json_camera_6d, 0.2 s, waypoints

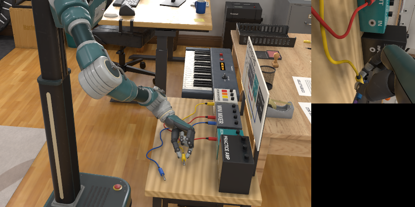R 96 176 1310, -2 95 -33, 100 2 1, 2, tips 15 35 124, 16 59 125, 7 44 64, -10 41 58, -21 41 53. Base. Camera 832, 2 -87 -49
{"arm": {"position": [0.096, 0.176, 1.310], "rotation": [-0.015, 0.325, 0.946, 1.000, 0.023, 0.008], "gripper": 0.002, "thumb": [0.015, 0.035, 0.124], "index": [0.016, 0.059, 0.125], "middle": [0.007, 0.044, 0.064], "ring": [-0.010, 0.041, 0.058], "little": [-0.021, 0.041, 0.053]}, "base": [0.000, 0.000, 0.000]}

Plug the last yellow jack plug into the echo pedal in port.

{"arm": {"position": [0.096, 0.173, 1.310], "rotation": [-0.103, 0.327, 0.939, 0.990, -0.056, 0.128], "gripper": 0.000, "thumb": [0.015, 0.042, 0.122], "index": [0.017, 0.052, 0.123], "middle": [0.007, 0.045, 0.064], "ring": [-0.010, 0.041, 0.058], "little": [-0.021, 0.041, 0.053]}, "base": [0.000, 0.000, 0.000]}
